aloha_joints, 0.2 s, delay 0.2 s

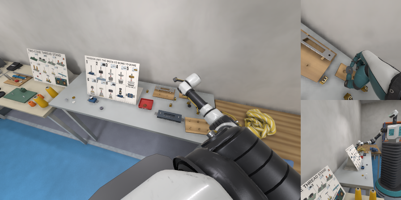R joints 6 45 81 18 -62 47, 439 -594 54, 0 0 -100, 69 -72 0, 15, tips 17 22 107, 19 60 109, 7 45 63, -10 43 56, -22 41 51. Torso joints 440. Base. Head -32 50. Camera 57 -47 688, 54 -34 -77, -53 -85 0
[0.102, 0.780, 1.409, 0.319, -1.077, 0.817, 0.16, 0.017, 0.022, 0.107, 0.019, 0.060, 0.109, 0.007, 0.045, 0.063, -0.010, 0.043, 0.056, -0.022, 0.041, 0.051, 0.440, 0.000, 0.000, 0.000, -0.560, 0.873]

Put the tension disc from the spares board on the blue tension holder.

[-0.017, 0.875, 1.607, 0.417, -1.096, 0.815, 0.00, 0.017, 0.025, 0.105, 0.020, 0.053, 0.106, 0.007, 0.045, 0.062, -0.010, 0.043, 0.055, -0.021, 0.041, 0.051, 0.440, 0.000, 0.000, 0.000, -0.559, 0.873]
